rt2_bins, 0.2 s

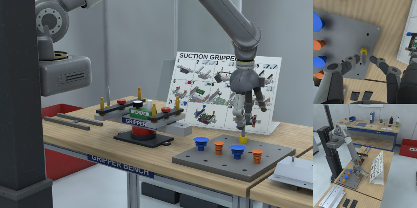R 601 -347 93, 3 1 -100, 99 13 4, 26, tips 0 -26 176, 30 124 157, 0 24 178, -30 125 157. Base. Camera -924 -1084 555, 79 57 -24, 58 -81 -1

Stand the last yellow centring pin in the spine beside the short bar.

0 128 128 127 128 128 128 210 128 128 128 128 128 128 128 128 128 128 128 128 128 128 128
